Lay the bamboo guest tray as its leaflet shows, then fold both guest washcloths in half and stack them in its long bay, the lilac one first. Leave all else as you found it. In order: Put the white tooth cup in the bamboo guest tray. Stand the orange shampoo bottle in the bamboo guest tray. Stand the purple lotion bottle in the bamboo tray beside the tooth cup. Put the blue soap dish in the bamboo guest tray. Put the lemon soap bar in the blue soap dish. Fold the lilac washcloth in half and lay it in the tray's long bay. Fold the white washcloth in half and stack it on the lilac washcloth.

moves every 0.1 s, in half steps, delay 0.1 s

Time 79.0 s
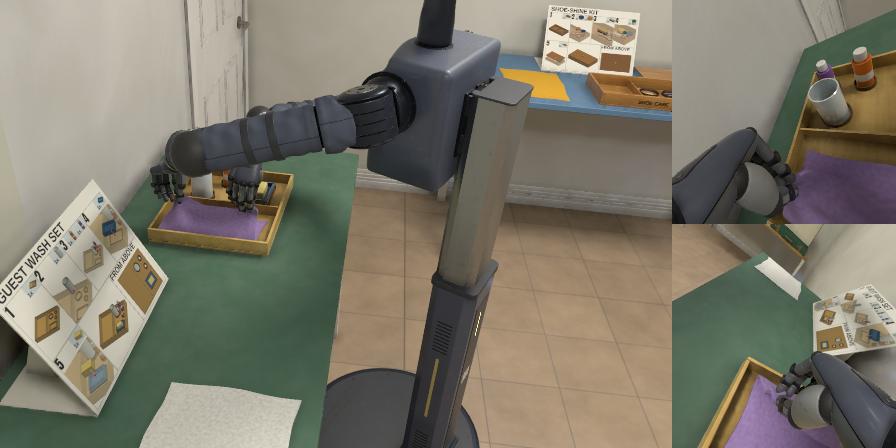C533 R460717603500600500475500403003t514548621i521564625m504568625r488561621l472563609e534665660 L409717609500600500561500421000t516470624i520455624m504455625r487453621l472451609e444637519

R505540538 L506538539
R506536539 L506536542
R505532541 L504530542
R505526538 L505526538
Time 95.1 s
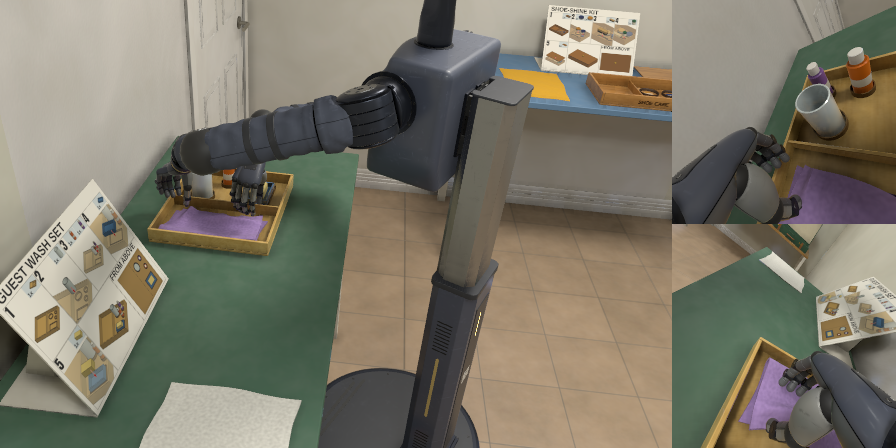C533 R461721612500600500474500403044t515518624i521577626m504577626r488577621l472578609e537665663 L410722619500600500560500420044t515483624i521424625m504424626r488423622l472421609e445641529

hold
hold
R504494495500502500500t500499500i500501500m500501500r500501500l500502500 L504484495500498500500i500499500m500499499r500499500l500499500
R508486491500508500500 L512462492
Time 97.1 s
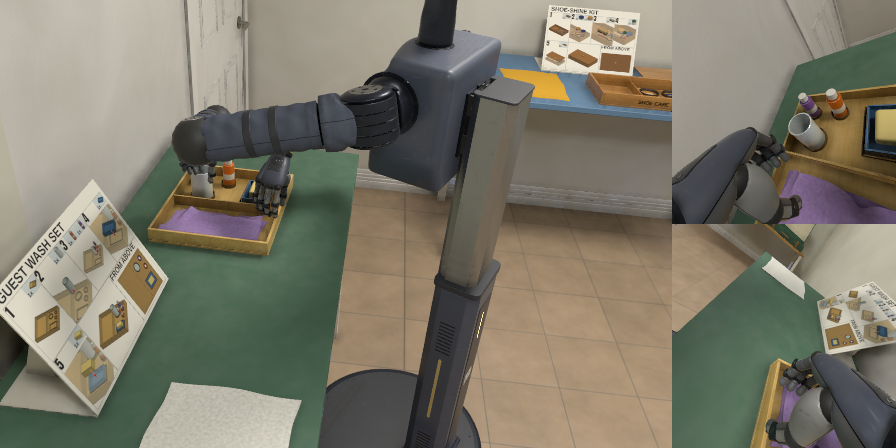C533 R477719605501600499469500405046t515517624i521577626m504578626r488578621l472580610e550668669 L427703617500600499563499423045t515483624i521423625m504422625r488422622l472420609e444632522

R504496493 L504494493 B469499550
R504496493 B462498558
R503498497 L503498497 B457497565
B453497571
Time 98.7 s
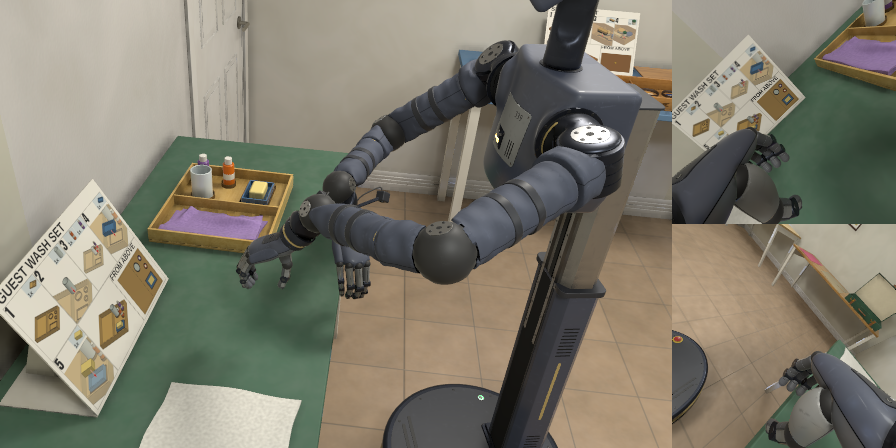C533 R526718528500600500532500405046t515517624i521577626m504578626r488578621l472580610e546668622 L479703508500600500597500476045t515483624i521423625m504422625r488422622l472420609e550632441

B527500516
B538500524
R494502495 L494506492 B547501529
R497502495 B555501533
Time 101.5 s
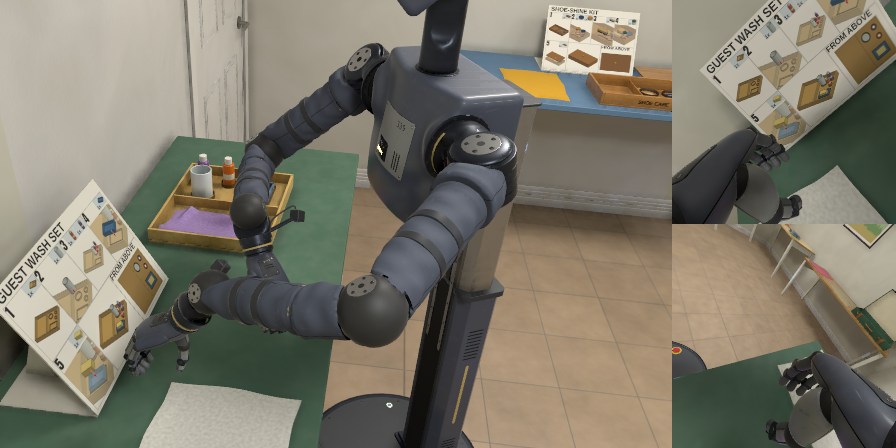C533 R488711491500600500549500413046t515517624i521577626m504578626r488578621l472580610e469670589 L438712453500600499598500480045t515483624i521423625m504422625r488422622l472420609e522633407

R562496451500532500500 L529550496500526500500
R541516435500540500500 L517542511500520500500
R514536421500546500500 L504532529500510500500
R492550413500550500500 L496524541
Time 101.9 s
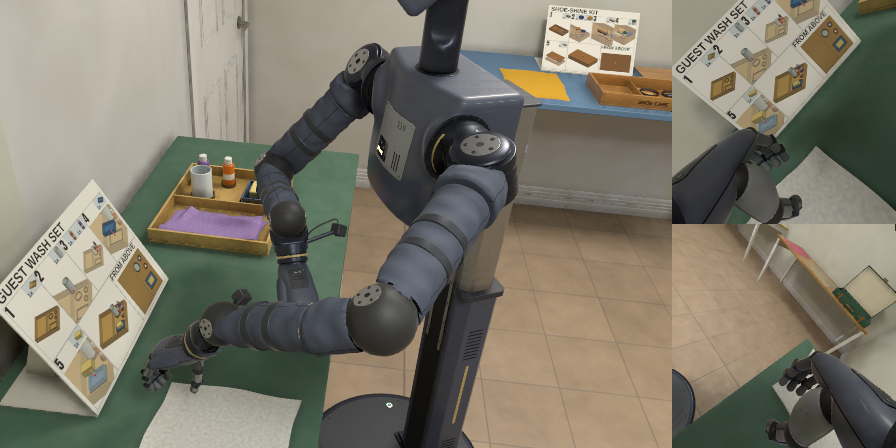C533 R500712478500600500525500403046t515517624i521577626m504578626r488578621l472580610e476677580 L444722454500600500593500463045t515483624i521423625m504422625r488422622l472420609e525635405

R473558414498546499500 L490516543500498500500
R462558424499540502500 L485510542500494500500
R466546448499530502500 L487508534500494500500
R476530469499518502500 L492510522500496500500
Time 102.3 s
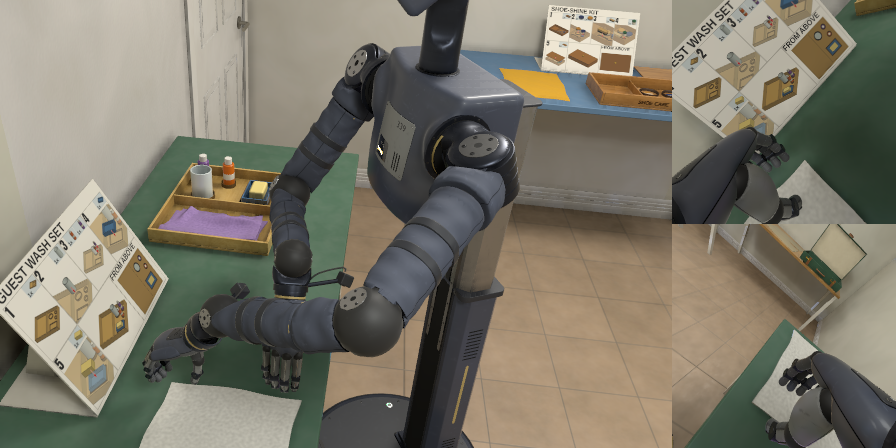C533 R495723461500600501493501400046t515517624i521577626m504578626r488578621l472580610e486683565 L441725463500600500594500465045t515483624i521423625m504422625r488422622l472420609e521641410

R488516487499508502500 L497506510
L499500504500498500500
hold
hold
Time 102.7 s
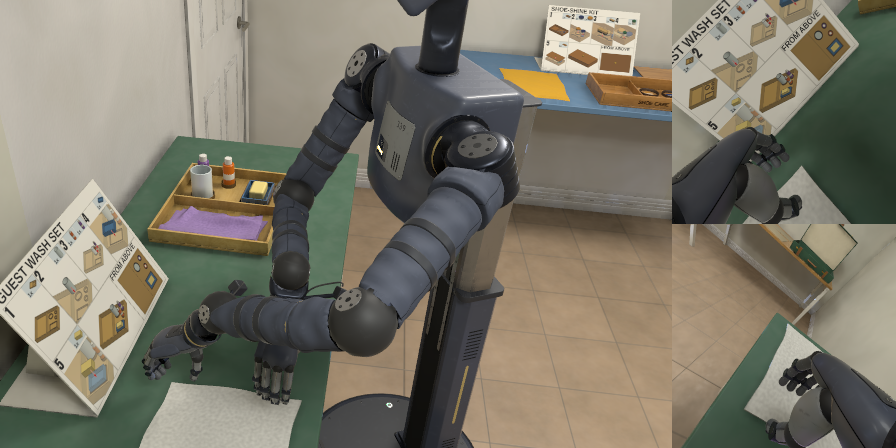C533 R492726458500600500487500401046t515517624i521577626m504578626r488578621l472580610e489684562 L440726465500600500594500467045t515483624i521423625m504422625r488422622l472420609e520643412

R500522500496500502500 L501522498
R500544503493500502500 L503544497
R502552504494500500500 L504554498
R499546502 L500546500
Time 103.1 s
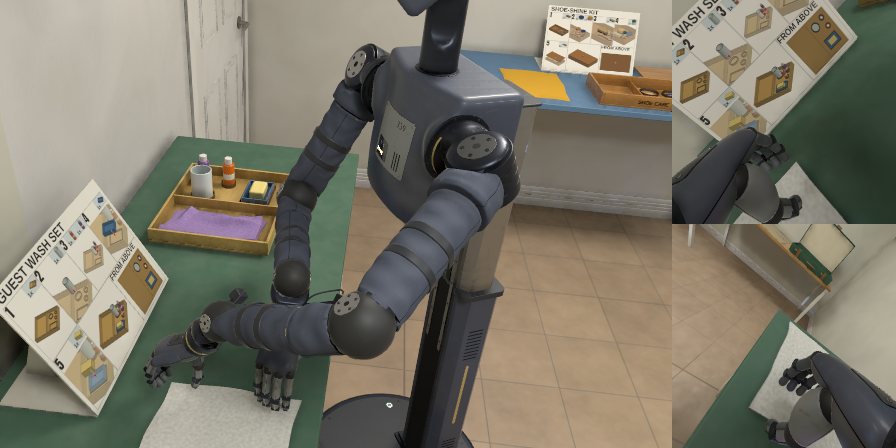C533 R492733458499600497487497401046t515517624i521577626m504578626r488578621l472580610e491685563 L441733465500600500594500467045t515483624i521423625m504422625r488422622l472420609e520645413

R500530500 L500528500
R500510500 L500510500
Lt501500500
hold
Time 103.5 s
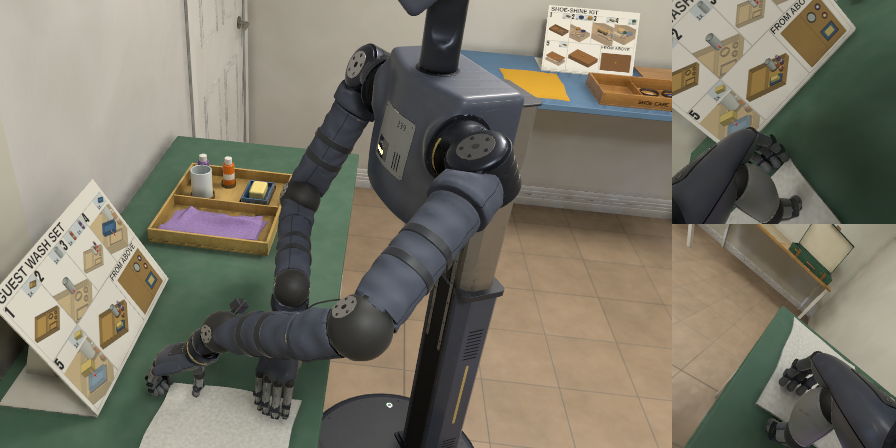C533 R492737458499600496487496401045t515517624i521577625m504577625r488578621l472580610e492686564 L441737465500600500594500467046t514484624i521423625m504422625r488422622l472420609e519649415

Rt500504500i500496500m500496500r500496500l500497500 Lt501496500i500504500m500504500r500504500l500503500
Rt500505500i500495500m500495500r500495500l500496500 Lt501495500m500505500r500505500l500504500
Rt500505500i500495500m500495500r500495500 L500506500i500504500m500505500r500505500l500504500
Rt500504500i500494500m500495500r500495500l500496500 Li500504500m500505500r500505500l500504500
Rt500504500i500494500m500494500r500495500l500496500 L500508500t500499500i500504500m500505500r500505500l500504500
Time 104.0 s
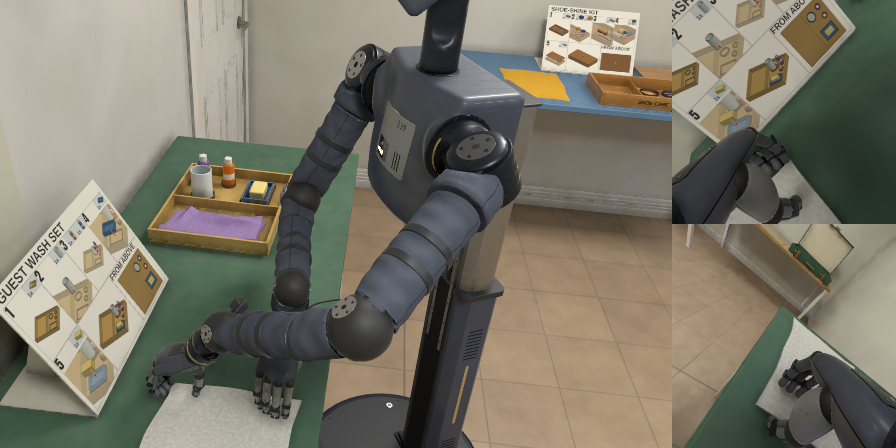C533 R492737458499600496487495401039t515521624i521575626m504574626r488573621l472577609e492686564 L441737465500600500594500467042t515483624i521426625m504427625r488427622l472424609e519649416

Rt500504500i501493500m500494500r500495500l500496500 Li500504500m500506500r500505500l500504500
R499506504t500504500i500493499m500493499r500495500l500495500 Li500505500m500506500r500506500l500505500
R499508504t500504500i500492499m500493499r500495500l500495500 L501506498i500505500m500506500r500505500l500505500
Rt500504500i500493499m500493499r500495500l501495500 Li500505500m500506500r500506500l500505500
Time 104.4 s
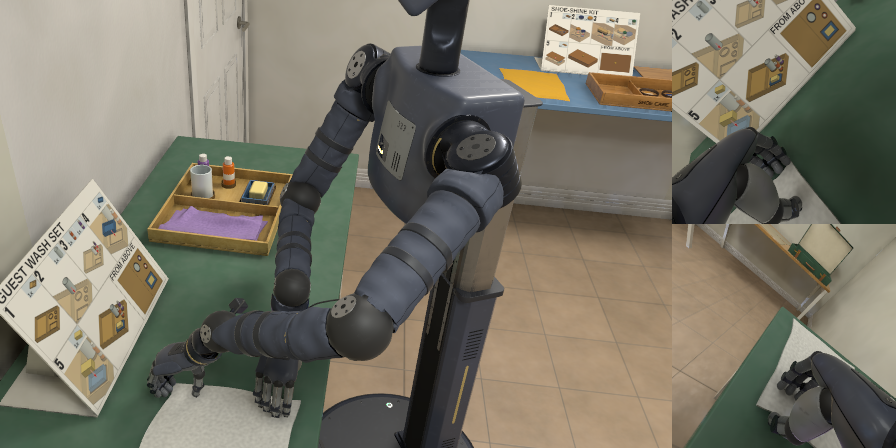C533 R492737458499600495487495401030t515525624i521569626m504571626r488567621l472572610e492686564 L441737465500600500594500467038t514484624i521429625m504433626r488433622l472429609e519649416

R499508504t500504500m500498499r500495500l501494500 L503508497i500505500m500506499r500506500l500506500
R499510504t500505500i500494500r500495500l500494500 Li500505500m500507499r500506500l500506500
Ri500494500r500495500l500494500 Li500506500m500506499r500506500l500506500
R499510507t500505500i500499500r500495500l500494500 Li500506500m500505500r500506500l500506500
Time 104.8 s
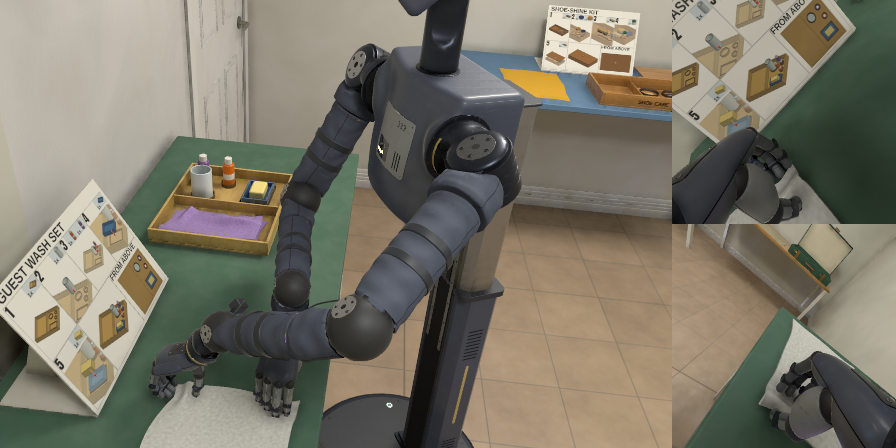C533 R492737458499600495487495401023t515530625i521566626m504568625r488561622l473564610e493686564 L441737465500600500594500467032t514484624i521434626m504440625r488441622l472437610e519649416

Rt500505500i500499499r500495500l500494500 Li500507500m500505500r500506500l501506500
Rt500505500r500495500l500494500 Li500508499m500506500r500506500l501506500
Rt500505500r500495500l500494500 L504510498t501498500i500504499m500507499r500506500l500506500
Rt500505500r500495500l500494500 Lm501507499r500505499l500506500
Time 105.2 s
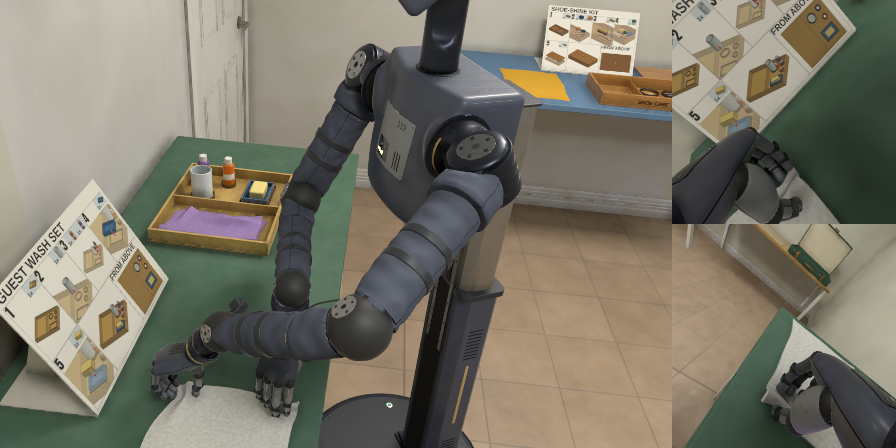C533 R492737458499600495487495401018t515535625i521567626m504569625r488555622l472557610e493686564 L440737465500600500594501467028t514485625i521438627m503445626r488448622l473444610e519649416

Rt500505500r500494500l500494500 Lm501507499l500505500
R499512504t500506499r500494499 Lt501489499i500505499m501502499r500499500l500502499
R499510504t500508499 Lt502480497i500510497m500504497r500499500
Lt503471494i499514496m500506496
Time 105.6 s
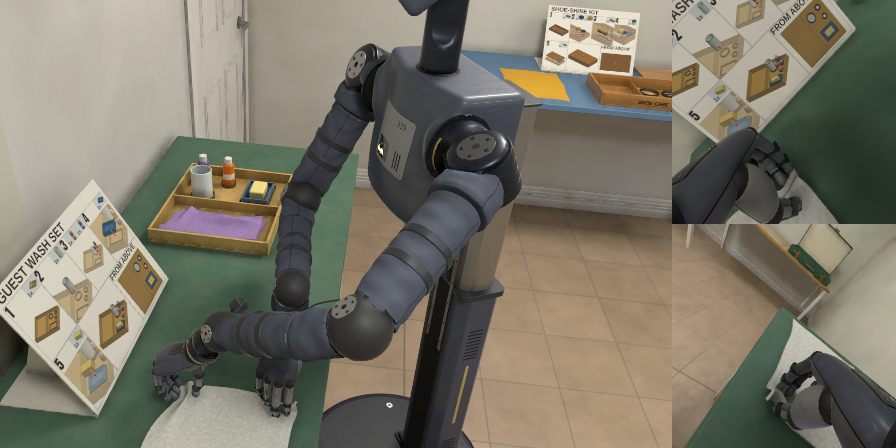C533 R492737458499600495487495401014t515539625i521567626m504569625r487550623l472550610e493686564 L441737465500600500594500467023t514484624i521441626m504450626r488453621l472450609e519649416

Lt503472493i499512496m500507497r500501500l500501500
Rt501505498i500496499r500507499l500505500 Lt503474493i499508497
Rt502512495i500492498m500497499r501512499l500514500 L493504502t503476494i500507498m501507498r500501500
Rt503520491i500487497m500495499 L494504500t503476493
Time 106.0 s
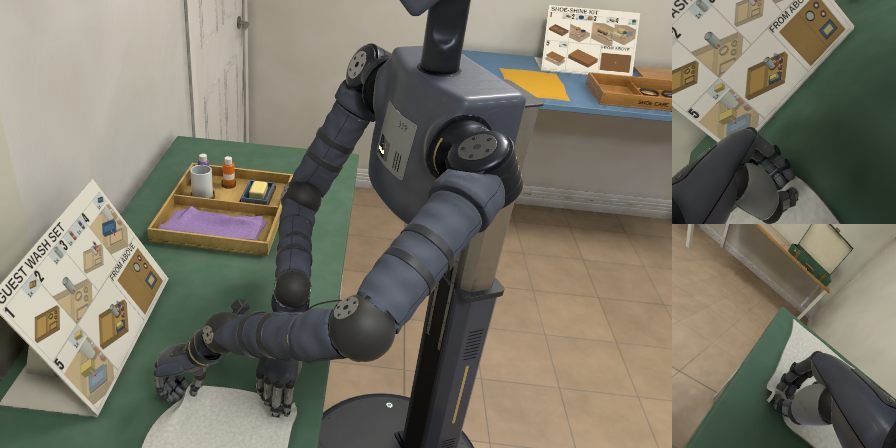C533 R492737458499600495487495401009t514543625i521567626m504568625r487551622l472550610e493686564 L442738464500600500594500467007t514474624i520452623m504453624r488452622l472451609e520649415

Rt503519491i500486496m500494498 Lt503475493i499508497m501507497
R500510506 L496506502t503474493i499509497
Li499510497
Lt503474492
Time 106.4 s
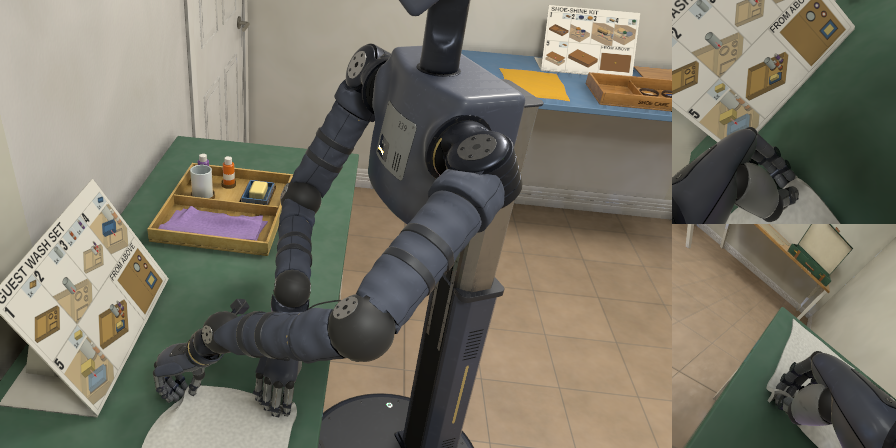C533 R492737458499600495487495401002t515549623i521566625m504567624r488562622l472563610e493686564 L441737464500600500594500467005t515473624i520453624m504454625r488453622l472451609e520649415

Lt503473491i498510495
Lt503472491i498511495
hold
hold
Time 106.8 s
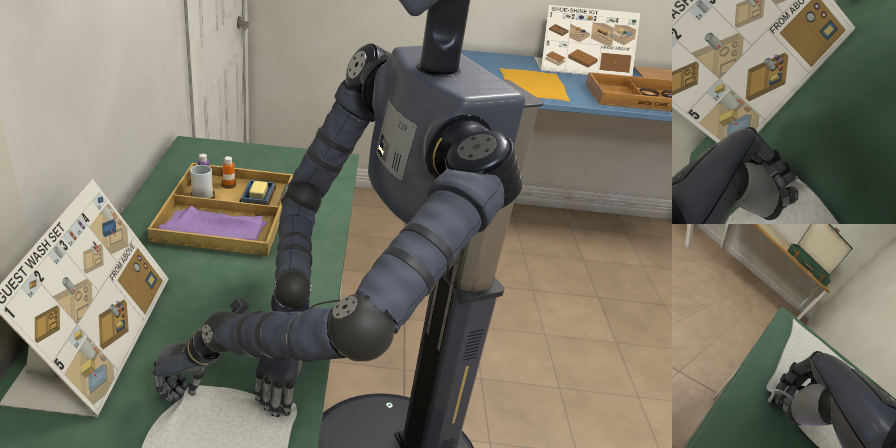C533 R492737458499600495487495401002t515549622i521566625m504566624r488562622l472563610e493686564 L441737465500600500594500467004t514473625i519454624m504454625r488453622l472451609e519649416

R499490504507500498500 L497488500i497509496
R499472504510500498500 L497468500
R500456500507498498500 L497458500t503474491
R501456498507498498500 L499456502
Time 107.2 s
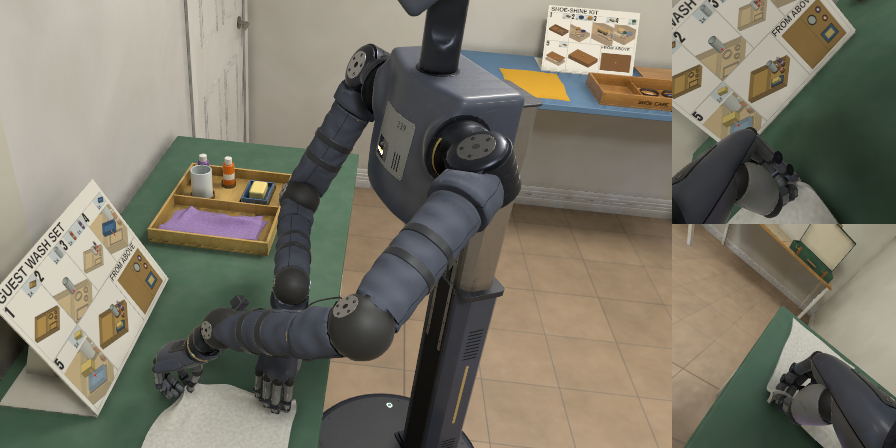C533 R492735458500600498487498401002t515549623i521565625m504567624r488562622l472563610e492686563 L441734465500600500594500467000t515470624i524457623m504455624r488453622l472451609e520647414

R503472500 L500470500
L499488502
hold
L497498500
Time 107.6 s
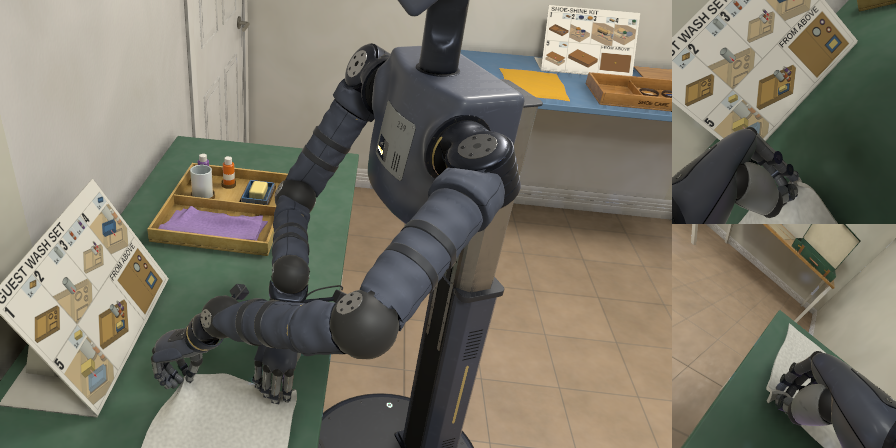C533 R492729458500600501488501401002t515549623i521565625m504567624r488562622l472563610e490684562 L441729465500600500594500467000t515470624i524456623m504455624r488453622l472451609e520644412

hold
hold
R503486500 L500486500
R503470500 L500470500
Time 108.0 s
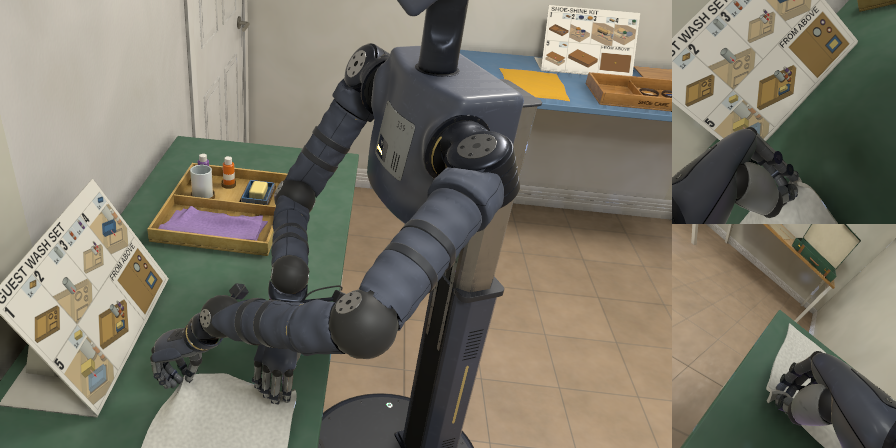C533 R492729458500600501488501401002t515549623i521565625m504567624r488562622l472563610e490684562 L441728465500600500594500467000t515470624i524456623m504455624r488453622l472451609e520644412

R500452500 L497452500
R500434500 L499436502
R500412500 L499412502
R503394500 L500392500
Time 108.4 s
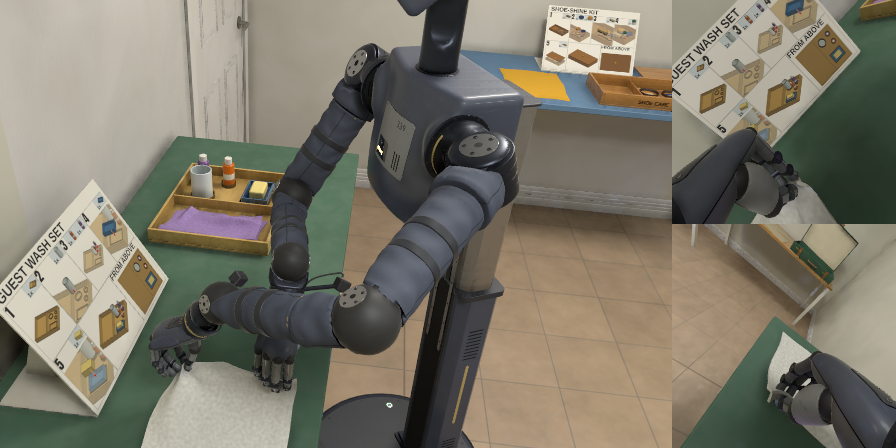C533 R492719458500600501488501401002t515549623i521565625m503567624r488562622l472563610e487683561 L441719465500600500594500467000t515470624i524456623m504455624r488453622l472451609e521639409

R503386500 L500384500
R500390500e467464467 L500390500
R500412500e461458472 L499412502
R502436501e460460482 L499438502
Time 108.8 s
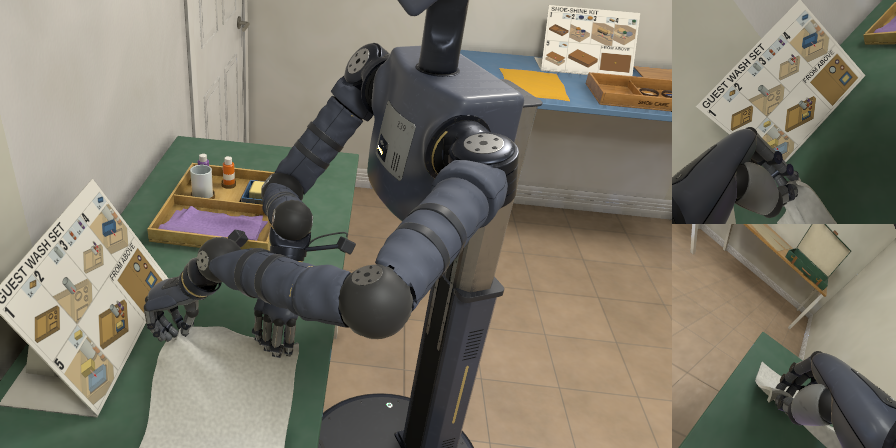C533 R492696458500600501488501401002t515549623i521565625m503567624r488562622l472563610e481677555 L441695464500600500594500467000t515470624i524456623m504455624r488453622l472451609e523626405

R499460507500498500500e470474495 L496460502500500500500
R493474515498494499500 L490474502500496500500
R479482537498480499500 L477482499500484500500
R467486561498466499500 L463484495500474500500
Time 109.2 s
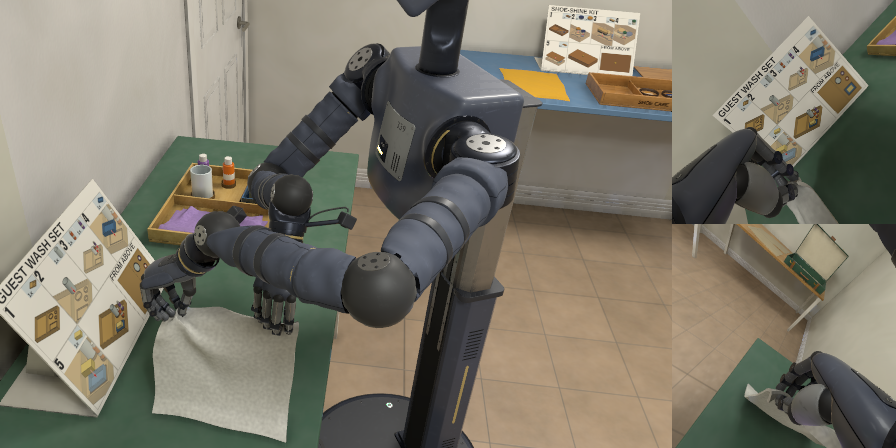C533 R491686460500600501490501401002t515549623i521565625m503567624r488562622l472563610e475671554 L440686465500600500595500468000t515470624i524456623m504455624r488453622l472451609e522622404

R452488569500458500500 L456486487500466500500
R445486566500454500500 L457484477499462502500
R441480555501452498500 L463480463499462502500
R440472543501452498500 L469472453500464500500
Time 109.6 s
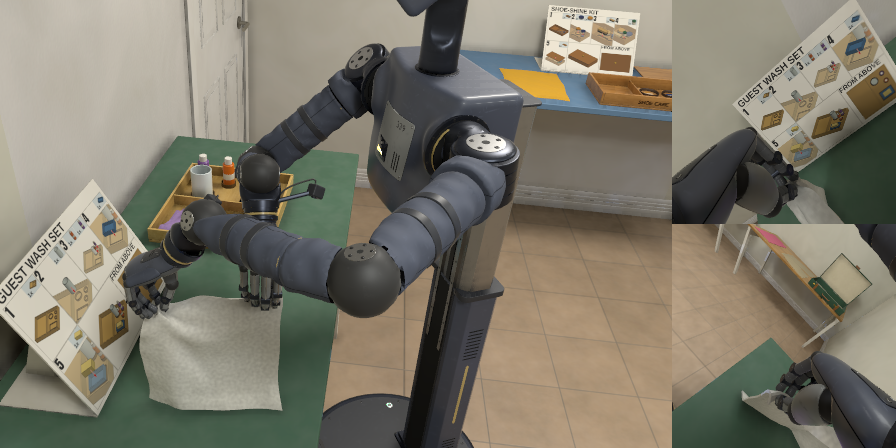C533 R482683474500600500519500402002t516549623i521565625m503567624r488562622l472563610e467667568 L432682462500600500600500492000t514469624i524456623m504455624r488453622l472451609e518621408

R436464532501452498500 L475464445500462500500
R432456521500454500500 L479456441500462500500
R430446509500454500500 L483446433499464502500
R432440497501454498500 L488440430497464500500
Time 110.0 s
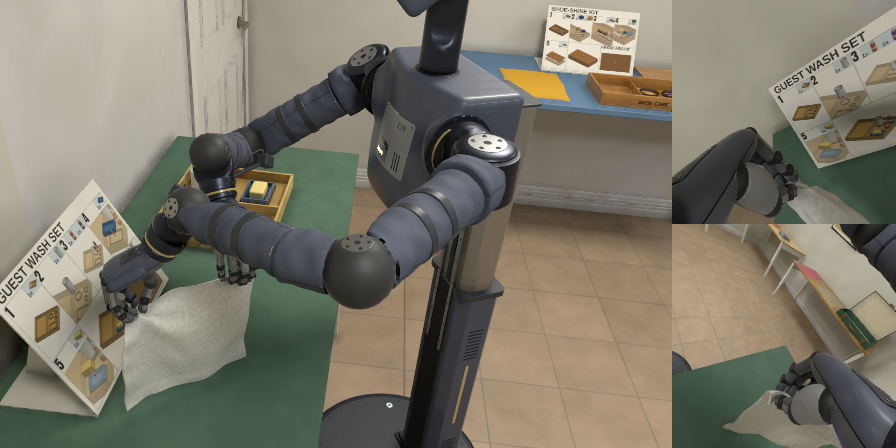C533 R467675481500600500552500415002t517549623i521565625m503567624r488563622l472563610e460658572 L426675450500600500598500520000t514469624i524456623m504455624r488453622l472451609e516618408

R447448489501464498500 L495448438498472499500
R465462489500478500500e484452466 L497462453500482500500
R484480494502490501500m501496499e490468484 L501480474
R496494499502496501500
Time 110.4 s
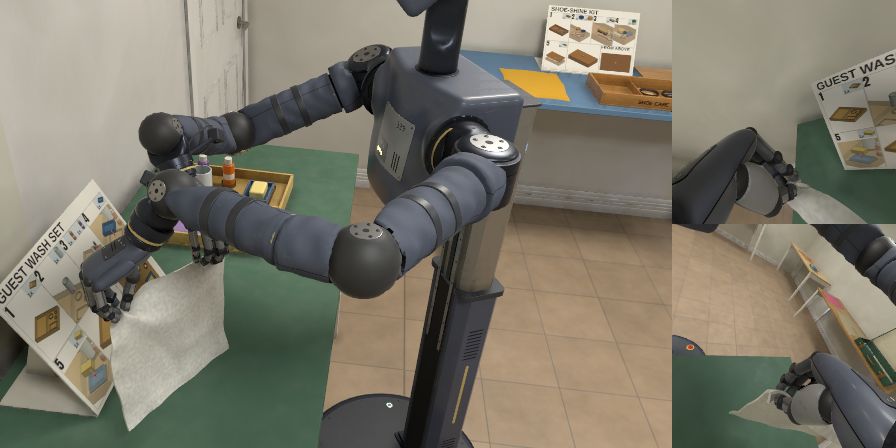C533 R455664479501600500573499432002t517549623i521565625m503566624r488563622l472563610e455646563 L424664438500600501592500540000t514469624i524456623m504455625r488453622l472451609e518613407

hold
L500500500498500499500
hold
hold
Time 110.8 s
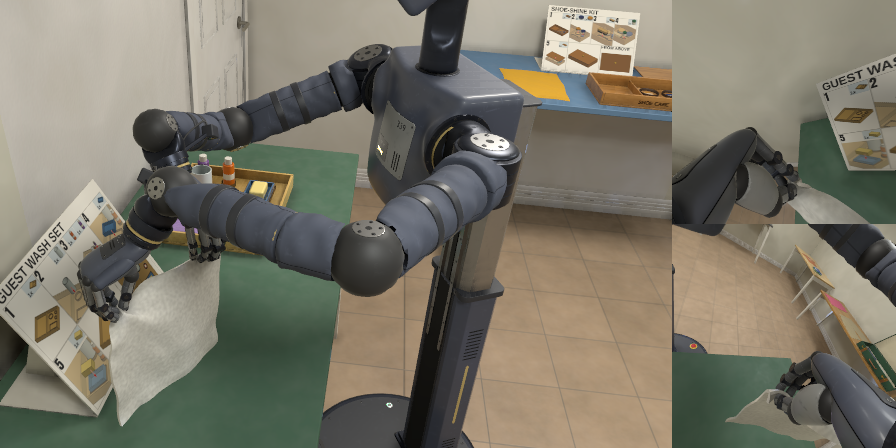C533 R454663479500600500574500433002t517549623i521565625m504566625r488563622l472563610e454644562 L424663437500600500591500541000t514469624i524456623m504455625r488453622l472451609e518612407

hold
hold
B499500498
B495500489
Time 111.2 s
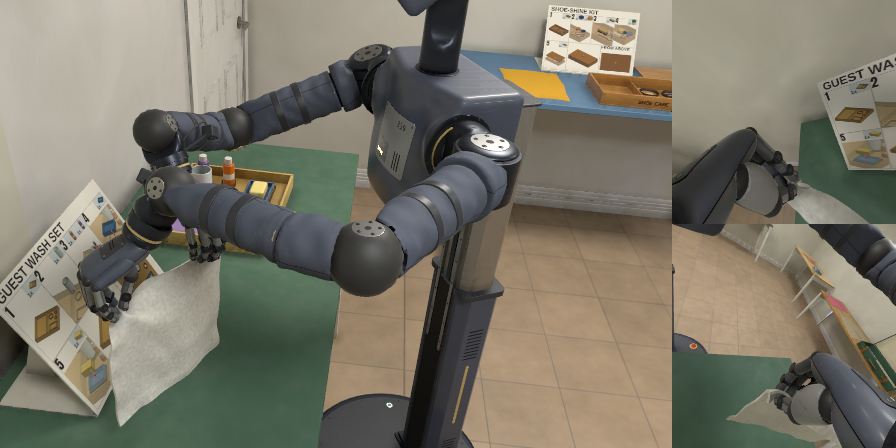C533 R454663479500600500574500433002t517549623i521565625m504566625r488563622l472563610e454644562 L425663437500600500591500542000t514469624i524456623m504455625r488453622l472451609e518612407

B489500477
R504502508 L502498504 B484500467
L502496507 B478501459
B473501450
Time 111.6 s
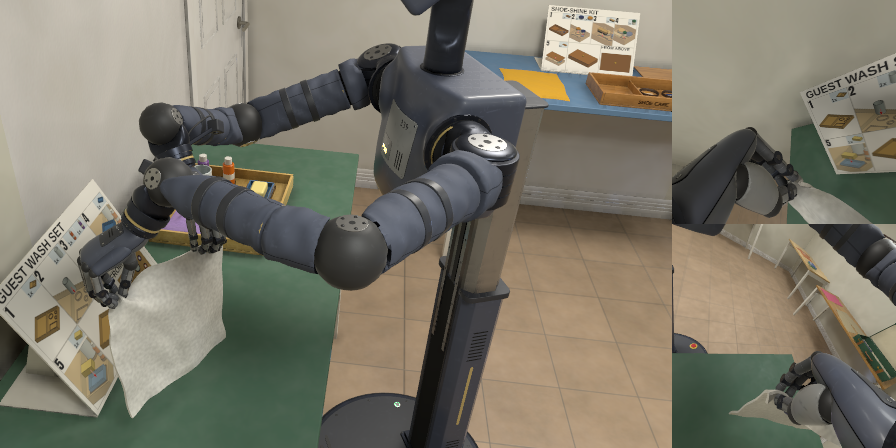C533 R454663488501600500569500428002t517549623i521565625m504566625r488563622l472563610e461644572 L421663449500600501594499535000t514469624i524456623m504455625r488453622l472451609e513612412

L503498503499502502500 B470501443
R506500502 L503500500 B468501437
B465502431
B464502429
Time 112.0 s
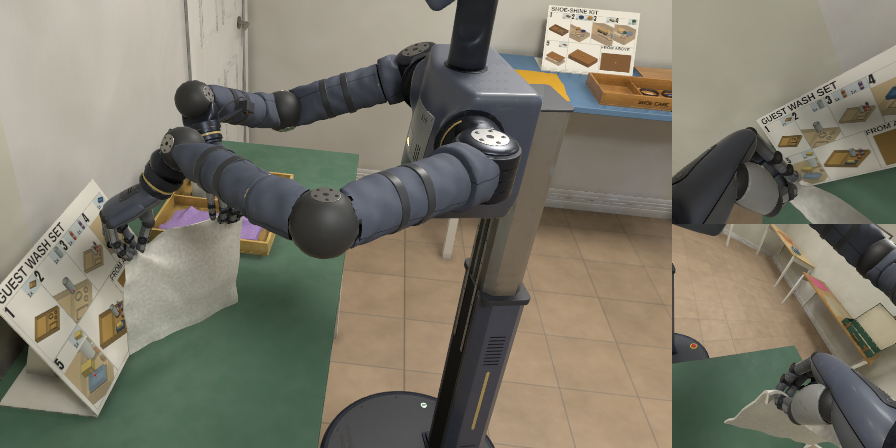C533 R461663514500600500554500416002t517549623i521565625m504566625r488563622l472563610e483644594 L421663481500600500599500516000t514469624i524456623m504455625r488453622l472451609e504612428

B465502430
B467501432
B469501436
B473501442
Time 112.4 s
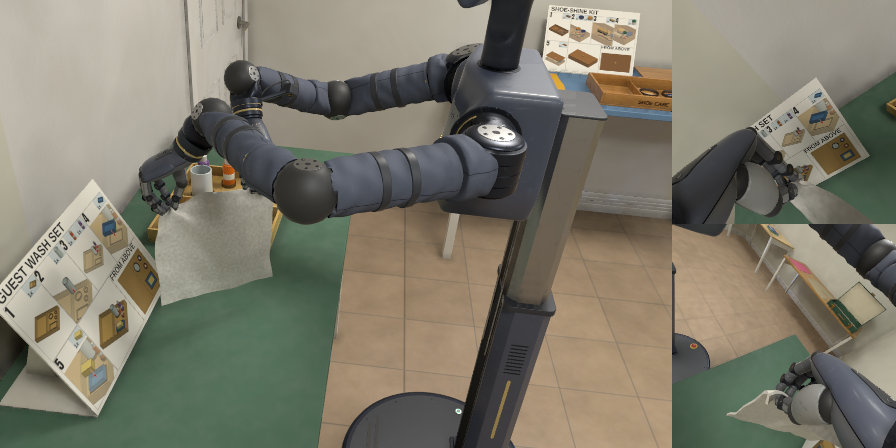C533 R475663541500600500534500406002t516549623i521565625m504567625r488563622l472563610e514644614 L429663518500600500600500494000t515469624i524456623m504455625r488453622l472451609e497612448

B477501451
R500504497 B482500462
L498502496 B487500473
B493500484
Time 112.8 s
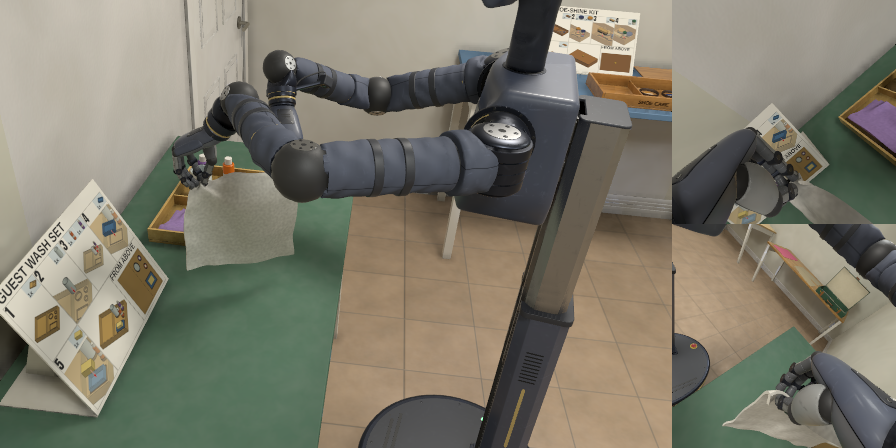C533 R488663557500600500520500402002t516549623i521565625m504567625r488563622l472563610e538644624 L439663542500600500598500479000t515469624i524456623m504455625r488453622l472451609e496612462

R498504496 L495502493 B501500490
B512500484
B525499468
L494506508 B537498451
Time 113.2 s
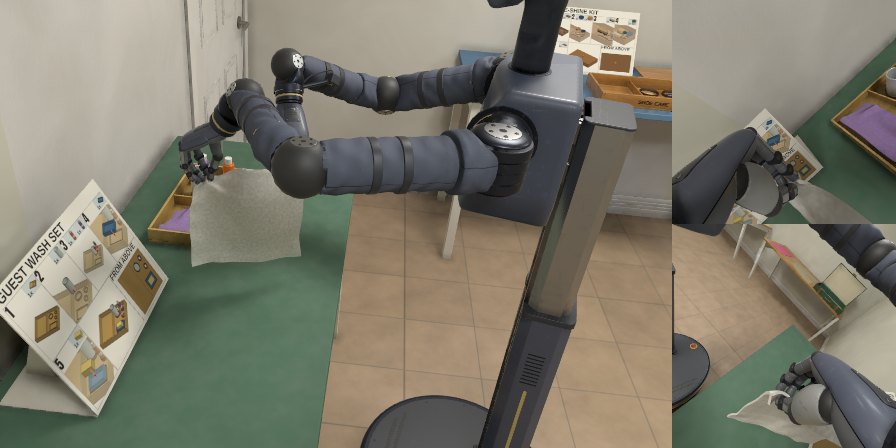C533 R490662560500600500516500401002t516549623i521565625m504567625r488563622l472563610e541644626 L440662546499600501597501476000t515469624i524456623m504455625r488453622l472451609e493612465

R494508513 L493508515 B547497440
B554496435
B556496433
R504502501 B554496437
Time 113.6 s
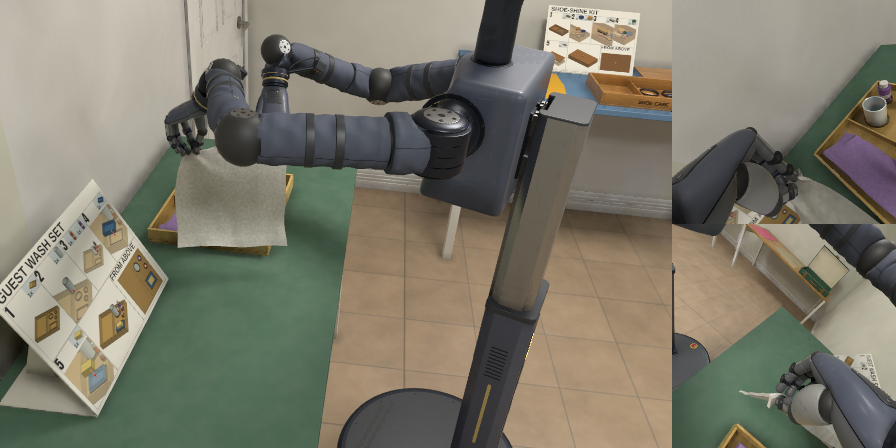C533 R477663588500600500500500400002t515549623i521565625m504567625r488563622l472563610e539644643 L426663583500600500592500460000t515469624i524456623m504455624r488453622l472451609e466612493

B548496443
L505496497 B540497454
L505496497 B529498469
R506500492 L504496493 B515499485
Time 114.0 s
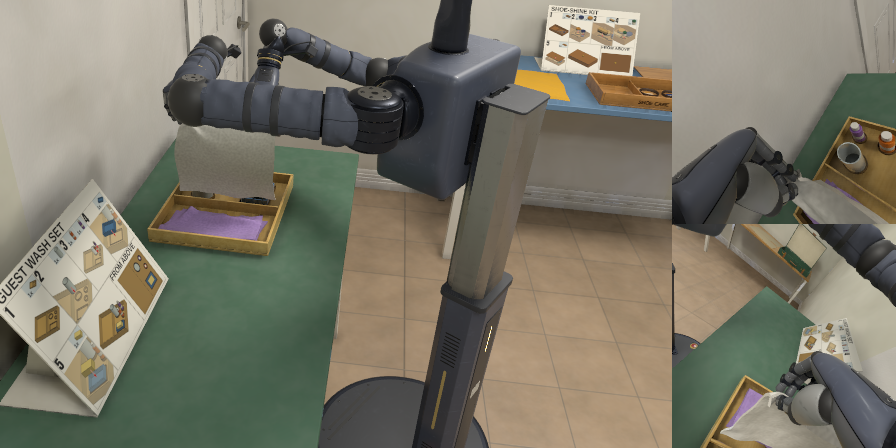C533 R469663619501600499482500402002t515549623i521565625m504567625r488563622l472563610e540644662 L418664623500600500583500444000t515469624i524456623m504456624r488453622l472451609e442612527

R504500485 L502496486
hold
hold
hold
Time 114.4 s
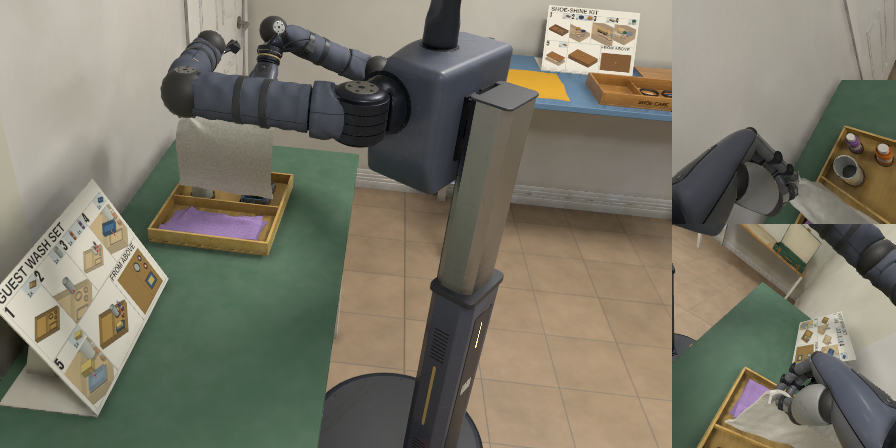C533 R468663623500600500480500402002t515549623i521565625m504567625r488563622l472563610e540644665 L417663628500600500582500442000t516469624i524456623m504456624r488453622l472451609e438612532

hold
hold
hold
R504500495
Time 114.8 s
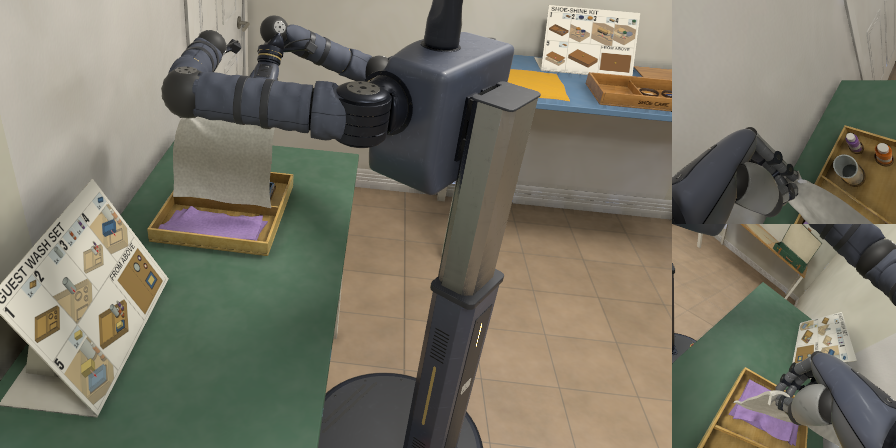C533 R468663624500600499480500402002t515549623i521565625m504567625r488563622l472563610e540644665 L417663629500600500582500442000t516469624i524456623m504456624r488453622l472451609e438612532

hold
R500500500500500500500 L500500500500500500500
hold
hold
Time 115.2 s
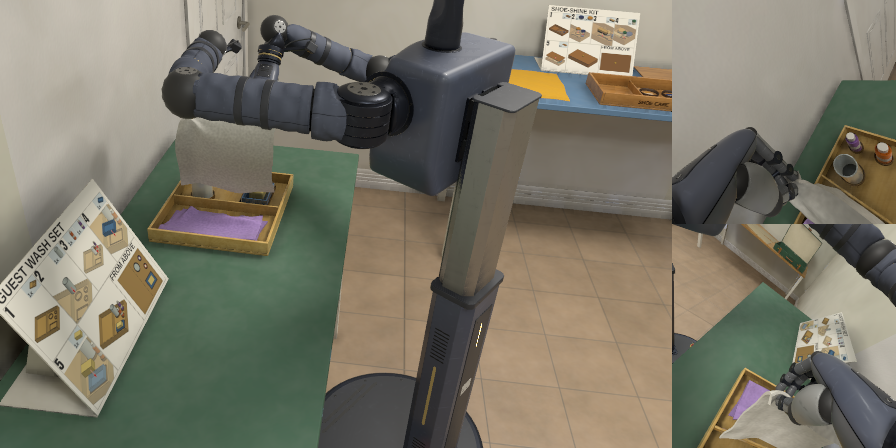C533 R468663623500600500480500402002t515549623i521565625m504567625r488563622l472563610e540644665 L417663628500600501582500443000t516469624i524456623m504456624r488453622l472451609e438612532

hold
hold
hold
R503502500
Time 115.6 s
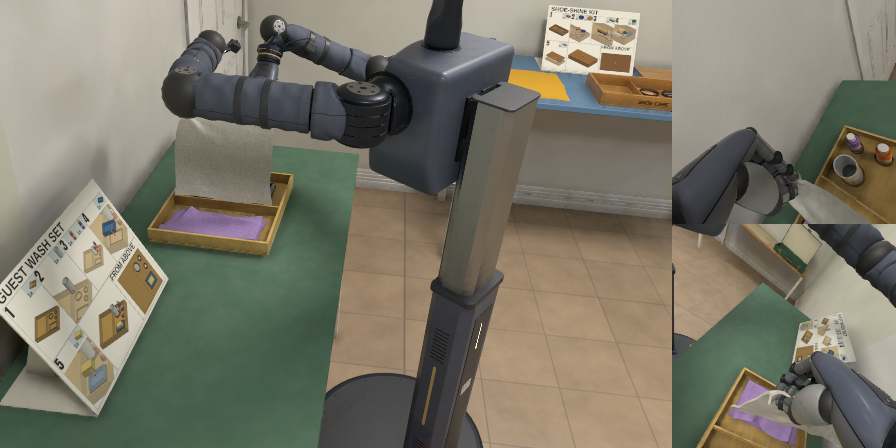C533 R468663623500600499480499402002t515549623i521565625m504567625r488563622l472563610e540644665 L417663628500600500582500443000t516469624i524456623m504456624r488453622l472451609e438612532

hold
hold
hold
R492502509 L491500508
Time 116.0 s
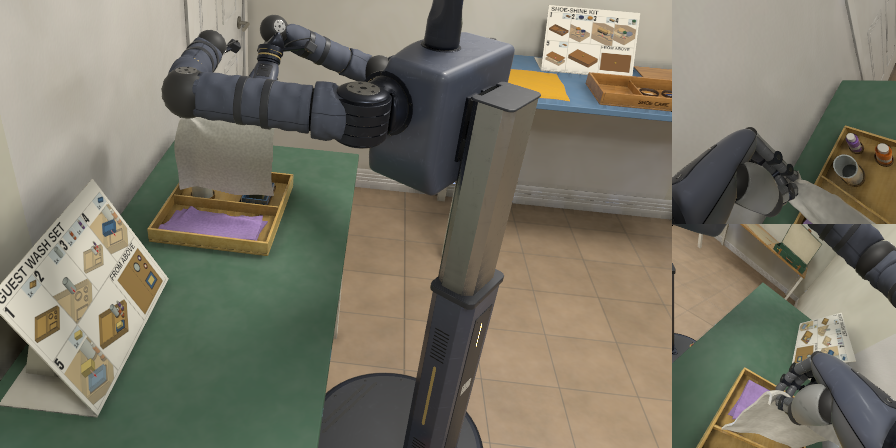C533 R468663624500600499480499402002t515549623i521565625m504567625r488563622l472563610e540644665 L417663628500600500582500443000t516469624i524456623m504456624r488453622l472451609e438612532

R480504520 L479502519
R473514519 L472514521
R473526511500502500500 L470526514500504500500
R481540495 L481540497
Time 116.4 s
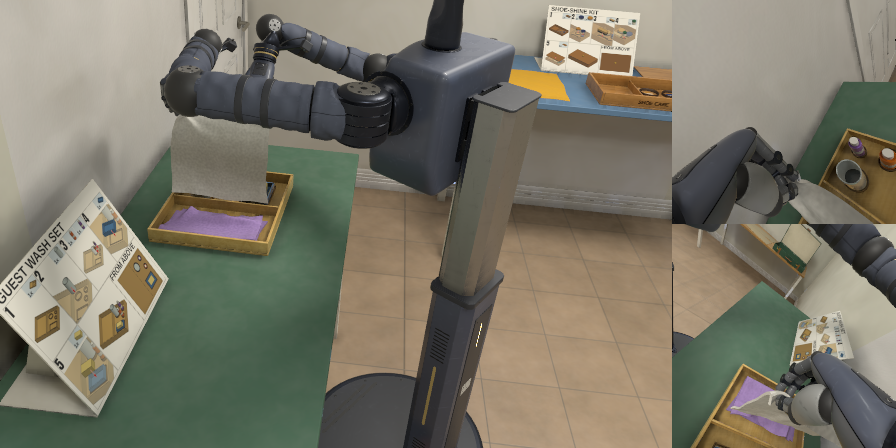C533 R464664627500600499480499402002t515549623i521565625m504567625r488563622l472563610e538642664 L413664631500600500582500443000t516469624i524456623m504456624r488453622l472451609e439613536

R492548478503502500500 L493550481
R500552463 L497554463
R500554453 L497552453
R497550448 L494546448
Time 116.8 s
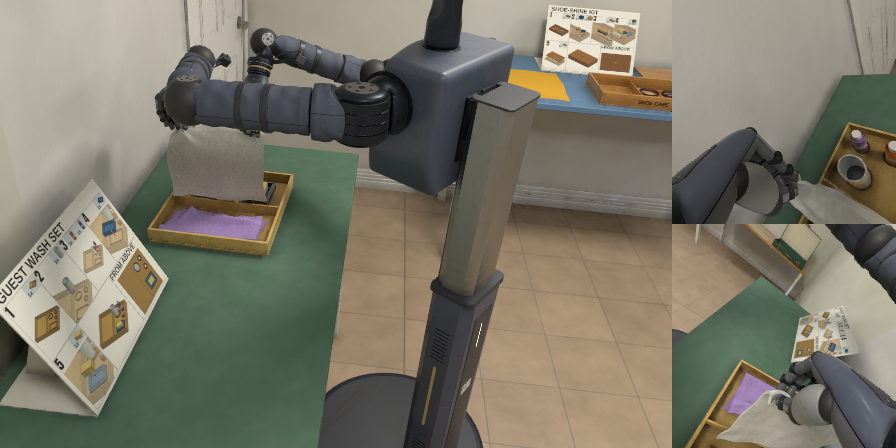C533 R462673623500600500479500402002t515549623i521565625m504567625r488563622l472563610e537646661 L411674628501600500581500441000t516469624i524456623m504456624r488453622l472451609e438618533

R495546444 L494542445
R496542442 L494538442
R498542443 L495538444
R498544446 L494540448
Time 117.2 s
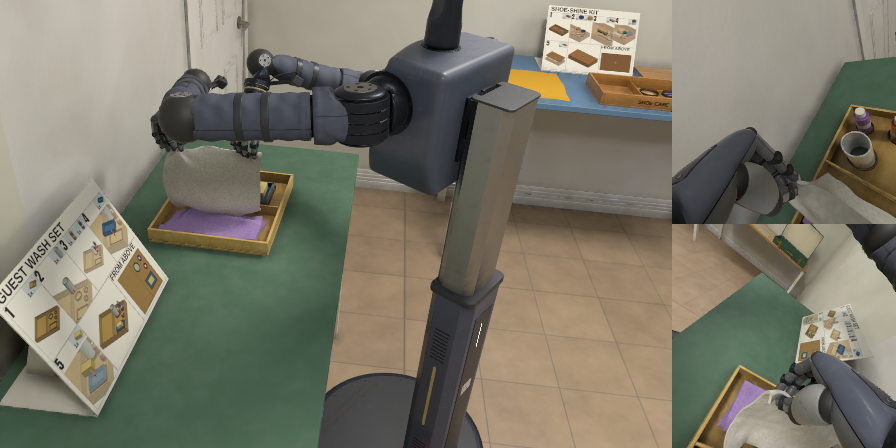C533 R460683612500600500479500402002t515549623i521565625m504567625r488563622l472563610e536652656 L409684617500600501581500441000t516469624i524456623m504456624r488453622l472451609e438621522

R499548452 L496544452
R498554459 L497548461
R499556467 L497552469
R501560477 L497556479
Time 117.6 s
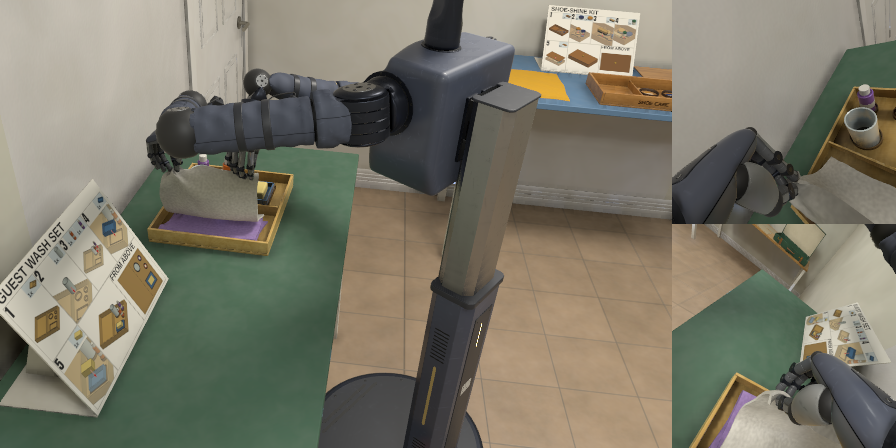C533 R459692602500600500479500402002t515549623i521565625m504567625r488563622l472563610e535656650 L408693606500600500581500441000t516469624i524456623m504456624r488453622l472451609e439625514

R502562486e505512494 L498556487
R502562494e506504502 L501558498499500502500
R503560505e507508501 L501556508
R504558514 L502554520
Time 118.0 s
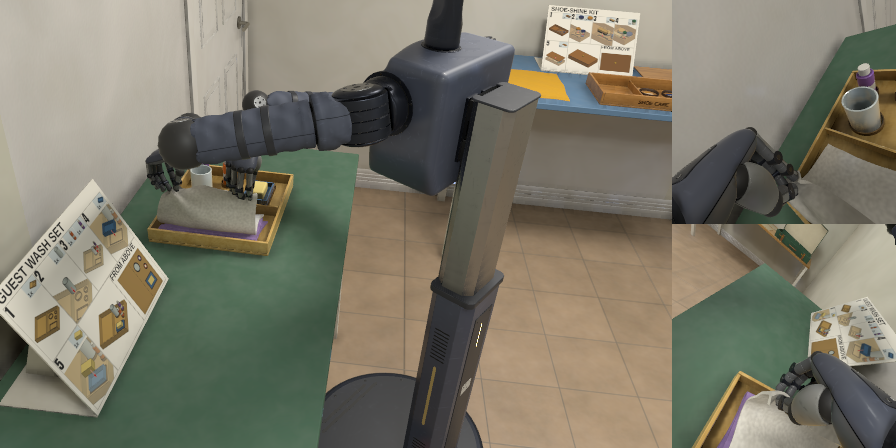C533 R459705599500600500479500402002t515549623i521565625m504567625r488563622l472563610e535659648 L408706603500600500581500441000t516469624i524456623m504456624r488453622l472451609e440630513

R506554521 L502550525
R507550526 L505546531
R507546532 L504540535
R507542535 L505536538
